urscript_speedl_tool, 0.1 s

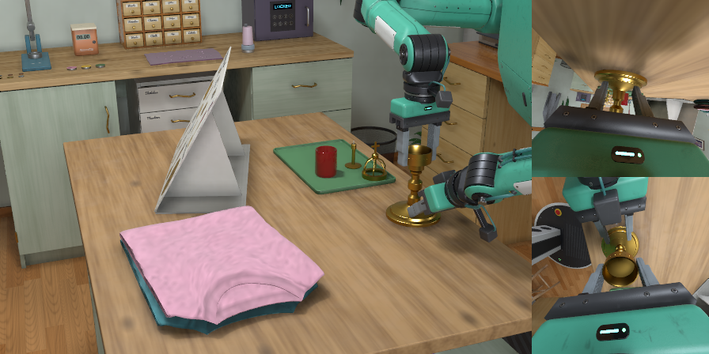R 292 514 1343, 0 100 0, -90 0 -43, 58. L 307 613 1312, -34 61 72, -91 0 -42, 45. Camera 646, -1 38 92, 100 2 0

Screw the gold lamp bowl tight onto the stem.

speedl(in_tool([0.005, 0.001, 0.000, 0.00, 0.00, 0.56]), a=5) # right
rq_move(133) # right
speedl(in_tool([0.000, 0.000, 0.000, 0.00, 0.00, 0.00]), a=5) # left
rq_move(151) # left
